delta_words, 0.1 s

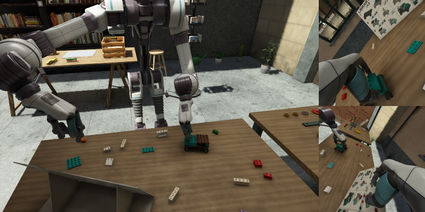R -303 405 483, 0 100 0, 96 0 -26, 26, tips 22 26 153, 22 90 155, 9 54 92. L 145 629 773, 25 97 -2, 9 -1 100, 37, tips 22 -19 153, 21 -96 154, 9 -56 79. Base. Camera 723, 0 52 86, 100 1 0

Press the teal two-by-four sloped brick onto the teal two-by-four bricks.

R right 0 close 1t500500500i500500500m500500499 L right 0 close 15t503464492i505534492m500500500 B500500500
